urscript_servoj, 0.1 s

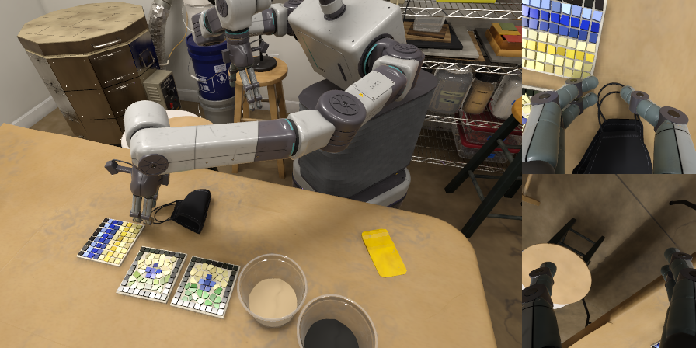R joints 122 10 -63 107 100 -115 9, 562 57 864, 0 0 -100, 0 100 0, 126, tips 0 -75 146, 12 74 147, -12 74 147. L joints 122 26 -74 36 -98 85 -114, 916 259 771, 25 -12 -96, -55 -83 -4, 26, tips 0 22 146, 12 -21 147, -12 -21 147. Torso joints 10. Camera 883 789 1310, -32 -64 -70, -88 48 -5
servoj([2.1241, 0.1733, -1.1037, 1.8597, 1.7374, -2.0148, 0.1596]) # right
rq_move(0) # right
set_thumb([0.000, -0.075, 0.146]) # right
set_index([0.012, 0.074, 0.147]) # right
set_middle([-0.012, 0.074, 0.147]) # right
servoj([2.1272, 0.4513, -1.2894, 0.6305, -1.7163, 1.4811, -1.9964]) # left
rq_move(202) # left
set_thumb([0.000, 0.022, 0.146]) # left
set_index([0.012, -0.021, 0.147]) # left
set_middle([-0.012, -0.021, 0.147]) # left
set_torso([0.010])

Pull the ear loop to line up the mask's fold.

servoj([2.1677, 0.4348, -1.2884, 0.5987, -1.7142, 1.5256, -2.0065]) # left
rq_move(201) # left
